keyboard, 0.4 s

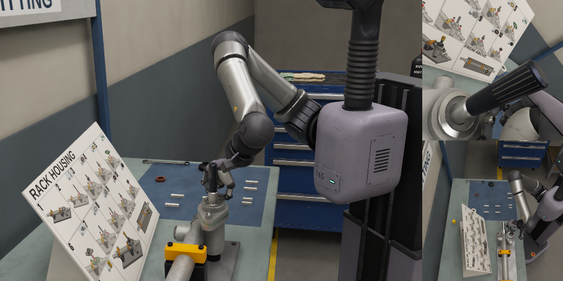R 12 436 906, 0 100 0, -70 0 72, 6, tips 14 25 90, 16 52 91, 6 37 58, -8 34 52. Base. Camera 572, 0 31 95, 100 1 0

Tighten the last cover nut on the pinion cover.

> z10 thumb 0 -2 0 index 0 3 0 middle -1 0 3 ring 0 0 1
